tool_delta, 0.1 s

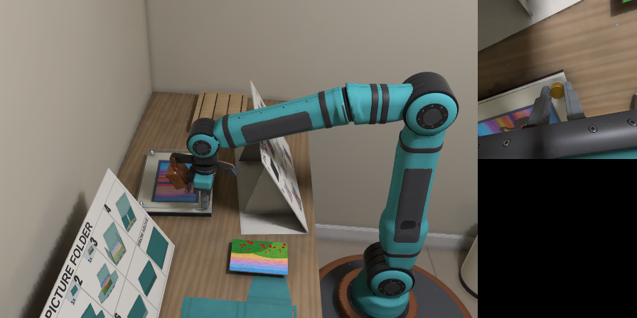R -56 948 1019, 1 100 1, -11 1 -99, 21. Base. Camera 1001, 3 61 79, 100 -4 0

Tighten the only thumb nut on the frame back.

R500499499500500501492 B500500500
